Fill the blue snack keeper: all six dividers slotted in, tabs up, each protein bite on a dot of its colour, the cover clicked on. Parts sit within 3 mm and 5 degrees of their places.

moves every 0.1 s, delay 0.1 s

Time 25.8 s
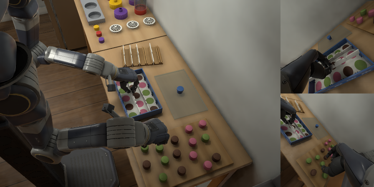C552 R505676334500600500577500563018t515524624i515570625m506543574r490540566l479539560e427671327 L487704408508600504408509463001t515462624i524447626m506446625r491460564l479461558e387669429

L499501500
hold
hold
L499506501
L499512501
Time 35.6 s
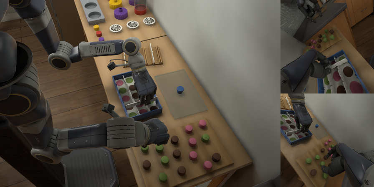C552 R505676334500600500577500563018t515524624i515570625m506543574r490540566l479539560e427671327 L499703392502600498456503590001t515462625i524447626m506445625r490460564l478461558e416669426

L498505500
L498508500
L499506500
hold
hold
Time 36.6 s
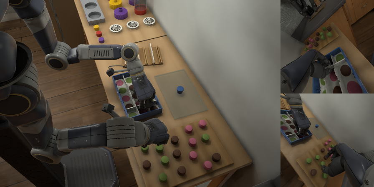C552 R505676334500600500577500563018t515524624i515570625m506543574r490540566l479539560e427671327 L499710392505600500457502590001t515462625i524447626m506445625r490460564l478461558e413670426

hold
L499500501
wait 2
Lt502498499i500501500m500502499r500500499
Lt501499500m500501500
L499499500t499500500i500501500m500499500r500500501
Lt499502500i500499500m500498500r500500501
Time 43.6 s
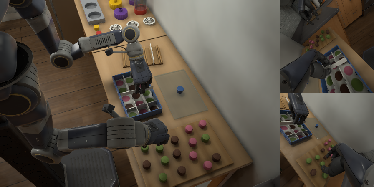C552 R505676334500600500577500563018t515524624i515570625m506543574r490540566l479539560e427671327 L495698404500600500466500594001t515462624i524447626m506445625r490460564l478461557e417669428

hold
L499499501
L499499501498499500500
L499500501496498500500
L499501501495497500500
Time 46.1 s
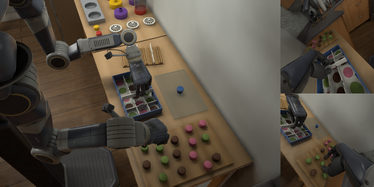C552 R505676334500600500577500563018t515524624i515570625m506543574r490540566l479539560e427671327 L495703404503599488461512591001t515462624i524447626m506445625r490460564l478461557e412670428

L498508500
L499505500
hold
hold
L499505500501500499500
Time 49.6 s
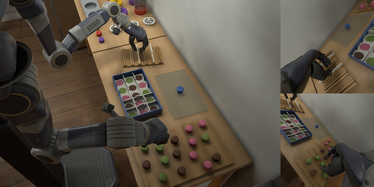C552 R505676334500600500577500563018t515524624i515570625m506543574r490540566l479539560e427671327 L495698470501600499400501500012t515467624i524439625m506439625r490460566l478461559e410670429

L499509505
L499503500
hold
L499500499500500500500
L499501499
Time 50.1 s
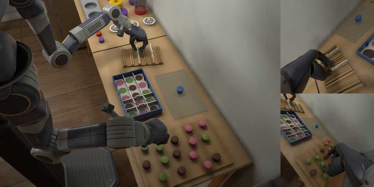C552 R505676334500600500577500563018t515524624i515570625m506543574r490540566l479539560e427671327 L495702474500600500401500489012t515467624i524439625m506439625r490460566l478461559e410670429

L500507499
L500514499
L499516499
L499514499
L499508500
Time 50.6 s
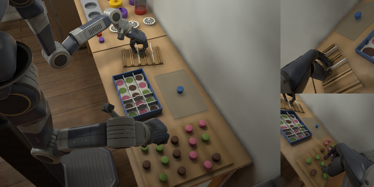C552 R505676334500600500577500563018t515524624i515570625m506543574r490540566l479539560e427671327 L495707474500600500401500489012t515467624i524439625m506439625r490460566l478461559e409670428

L499501500500499500500
L499499500
hold
Lt500496500i500505500m500504500
Lm500505500
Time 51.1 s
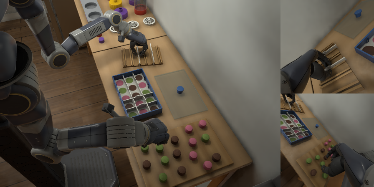C552 R505676334500600500577500563018t515524624i515570625m506543574r490540566l479539560e427671327 L495709474500600500401500488012t515467624i524439625m506440625r490460566l478461559e409670428

Lt500496500i500506500m500505500
Lt500496500i500506500m500505500
Lt500496500i500506500m500505500
Lt500496500m500500499
Lt500498499i499502499m500502499r500499499
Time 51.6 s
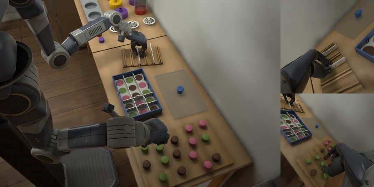C552 R505676334500600500577500563018t515524624i515570625m506543574r490540566l479539560e427671327 L496709474500600500401500488001t515462625i525447626m507446626r490460566l478461559e409670428

Ll501500499
Lr500499498
L499499500l501500498
L499497500
L499489500
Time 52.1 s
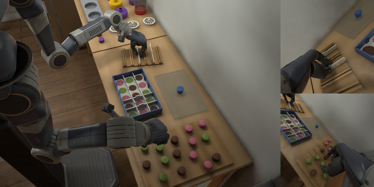C552 R505676334500600500577500563018t515524624i515570625m506543574r490540566l479539560e427671327 L495709474500600500401500488001t515462624i524447626m507445626r490459564l479461558e409670428

L499481499
L499476499500502500500e509499500
L499475497500505500500
L499475487500513500500
L498476476500520500500
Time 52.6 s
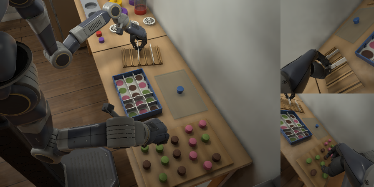C552 R505676334500600500577500563018t515524624i515570625m506543574r490540566l479539560e427671327 L495698473500600500400500494001t515462624i524447626m507446626r490459564l479461557e411670428

L497482463500525500500
L496489454500528500500
L495495451500530500500
L495499451499530500500
L495500451499529500500
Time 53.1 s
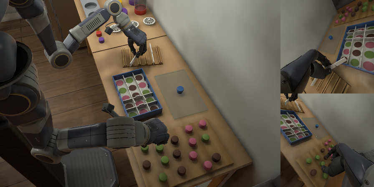C552 R505676334500600500577500563018t515524624i515570625m506543574r490540566l479539560e427671327 L493692451500600501410500544001t515462624i524447626m507446626r490459564l479461557e411670428

L495500451500529500500
L495500451500529500500
L496501452499529501500
L496506456499527501500
L496511464500523500500
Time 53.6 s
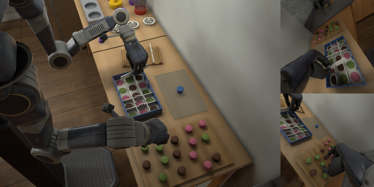C552 R505676334500600500577500563018t515524624i515570625m506543574r490540566l479539560e427671327 L491692424500600501447499585001t515462624i524447626m507446626r490459564l479461557e413670428

L497513478499516500500
L498513491499509500500
L499509498500504499500
L499503500
L499500500499500500500
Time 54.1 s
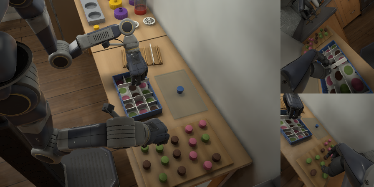C552 R505676334500600500577500563018t515524624i515570625m506543574r490540566l479539560e427671327 L491698416500600501466500594001t515462624i524447626m507446626r490459564l479461557e414669428

hold
hold
L499500500498499501500
L500501500495498501500
L500501500494497501500
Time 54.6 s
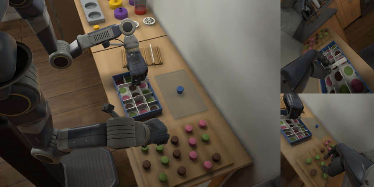C552 R505676334500600500577500563018t515524624i515570625m506543574r490540566l479539560e427671327 L491699415499600497466502594001t515462624i524447626m507446626r490459564l479461557e414669428

L499501500495498501500
L499502500497499501500
L499502500
L499502500
L499502500
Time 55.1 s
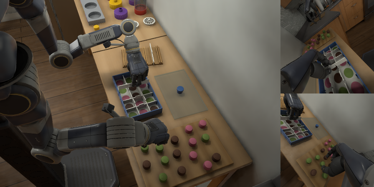C552 R505676334500600500577500563018t515524624i515570625m506543574r490540566l479539560e427671327 L491700415498600491463508593001t515462624i524447626m507446626r490459564l479461557e414669428

hold
hold
hold
L499503500
L499506501501500500500
L500505501
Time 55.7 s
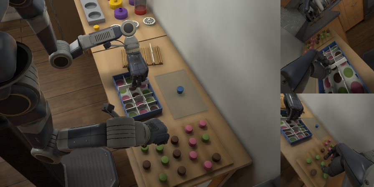C552 R505676334500600500577500563018t515524624i515570625m506543574r490540566l479539560e427671327 L491701415498600491463507593001t515462624i524447626m507446626r490459564l479461557e414669428

L501501501501500499500
L500501500501500497500
L498502499501500496500
L497502499501500496500
L497502499
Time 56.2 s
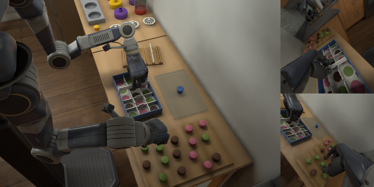C552 R505676334500600500577500563018t515524624i515570625m506543574r490540566l479539560e427671327 L491703415502600493463507593001t515462624i524447626m507446626r490459564l479461557e412670428

L498505500
L499508500
L499506500
hold
hold
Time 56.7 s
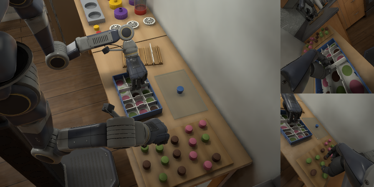C552 R505676334500600500577500563018t515524624i515570625m506543574r490540566l479539560e427671327 L491706415503600494463507593001t515462624i524447626m507446626r490459564l479461557e410670427

L499506500501499499500
L499512500501498498500
L499511500
L499507500
L499504500
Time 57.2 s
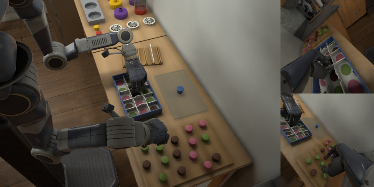C552 R505676334500600500577500563018t515524624i515570625m506543574r490540566l479539560e427671327 L491710415505600495462507592001t515462624i524447626m507446626r490459564l479461557e409670427

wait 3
Lt501499500i500501500m500500499
L499499500t501500500i500501500m500501500
Lt500502500i500498500m500498500
Lt500503500i500496500m500497500
L499497500t500504500i501493501m500495500
L499494500t500504500i500493500m500494500r500500501l500500501
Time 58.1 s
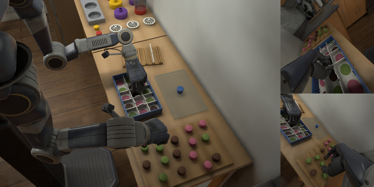C552 R505676334500600500577500563018t515524624i515570625m506543574r490540566l479539560e427671327 L491710415505600495462507592004t515464624i524446626m507445625r490459564l479461557e408670427

L499487500t500502500
L500480501500498500500i499498499r500500502l500500502
L502475506500492500500
L504474515500486501500
L510479531501479501500
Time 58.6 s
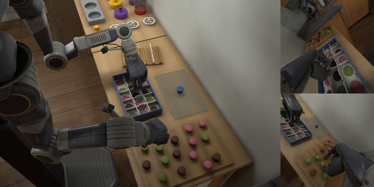C552 R505676334500600500577500563018t515524624i515570625m506543574r490540566l479539560e427671327 L491702416505600495457507590013t515467624i524439626m507439625r490459566l479461559e409670427

L516485544501474501500
L518492551501471501500
L518497553501471502500
L518500553501471502500
L518500553501471501500
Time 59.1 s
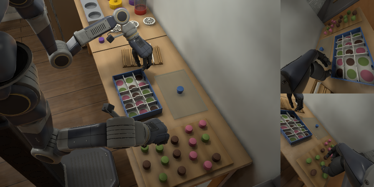C552 R505676334500600500577500563018t515524624i515570625m506543574r490540566l479539560e427671327 L500695440504600498420504560013t515467624i524439626m507439625r490459566l479461559e414669429

L518500552501471501500
L518501552501471501500
L517505548500473501500
L514510541500476501500
L509514526501482501500
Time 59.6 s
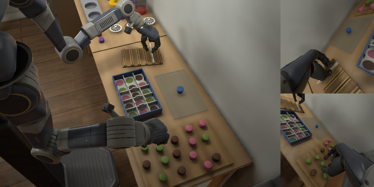C552 R505676334500600500577500563018t515524624i515570625m506543574r490540566l479539560e427671327 L510697469501600499400501509013t515467624i524439626m507439625r490459566l479461559e423667433

L504514512501488500500
L501509503501494500500
hold
hold
hold
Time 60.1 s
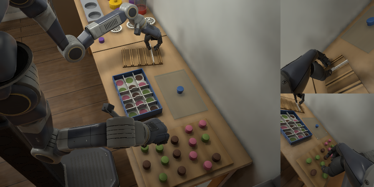C552 R505676334500600500577500563018t515524624i515570625m506543574r490540566l479539560e427671327 L513702476500600500401500489013t515467624i524439626m507439625r490459566l479461559e425666433

hold
hold
L499508499
L499516499
L498517499
L499512500
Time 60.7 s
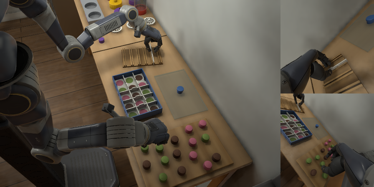C552 R505676334500600500577500563018t515524624i515570625m506543574r490540566l479539560e427671327 L513706476500600500401500489013t515467624i524439626m507439625r490459566l479461559e424666433

L499507500
hold
hold
hold
Lt500495500i500505500m499505500
hold
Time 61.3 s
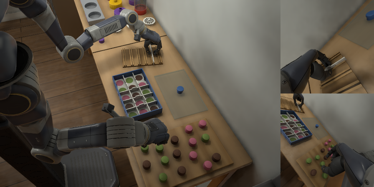C552 R505676334500600500577500563018t515524624i515570625m506543574r490540566l479539560e427671327 L513709476500600500401500489013t515467624i524439626m507439625r490459566l479461559e424667433

Lt500495500i500506500m500505500
Lt500496500i500506500m500505500
Lt500496500i500506500m500505500
Lt500499500i500502500m500501500
Lt500498499i499501499m500501499r500500499l500500499
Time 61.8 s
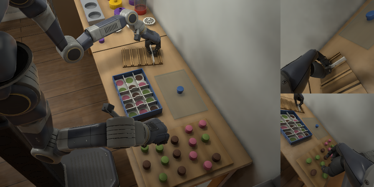C552 R505676334500600500577500563018t515524624i515570625m506543574r490540566l479539560e427671327 L513709476500600500401500489001t515462625i524447626m506446626r490459566l479461559e424667433

Lr500500498
Li500501499m500500499l500500498
L499498499
L499493499
L499485500
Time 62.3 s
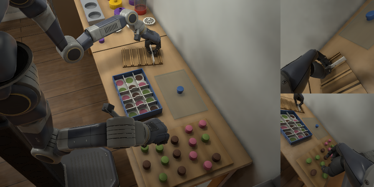C552 R505676334500600500577500563018t515524624i515570625m506543574r490540566l479539560e427671327 L513709476500600500401500489001t515462624i524446626m506445625r490459564l478461557e423667433

L500478500
L500475499500502500500
L496475494500508500500
L491475485500516500500e503499500
L485479475500523500500e499501498
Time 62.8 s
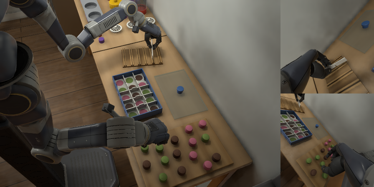C552 R505676334500600500577500563018t515524624i515570625m506543574r490540566l479539560e427671327 L512697474500600501400500498001t515462624i524446626m506445625r490459564l478461557e425666434

L480486465500528500500
L477493460499529500500
L477496458499529500500
L477499458499530501500
L477500458500530501500
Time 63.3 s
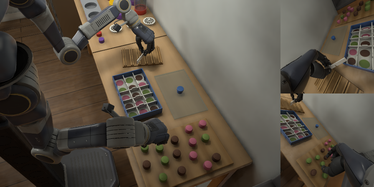C552 R505676334500600500577500563018t515524624i515570625m506543574r490540566l479539560e427671327 L501691454501600501412500548001t515462624i524446626m506445625r490459564l478461557e420668432

L477501458500530500500
L476502458499530501500
L477504461499528501500
L480509465499526500500
L486513474499521500500
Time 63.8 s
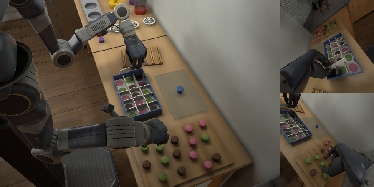C552 R505676334500600500577500563018t515524624i515570625m506543574r490540566l479539560e427671327 L489693432500600501450500587001t515462624i524446626m506445625r490459564l478461557e415669430

L492515487500513501500
L497512496500506501500
hold
L499500500
hold
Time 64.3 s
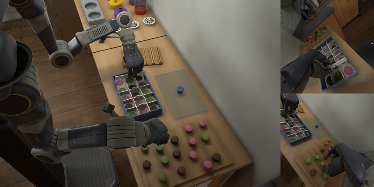C552 R505676334500600500577500563018t515524624i515570625m506543574r490540566l479539560e427671327 L487698427500600500466500594001t515462624i524446626m506445625r490459564l478461557e413670429

hold
L499501500498498500500
L499502500496497500500
L499502501496496500500
L500502501496496499500
L499502500
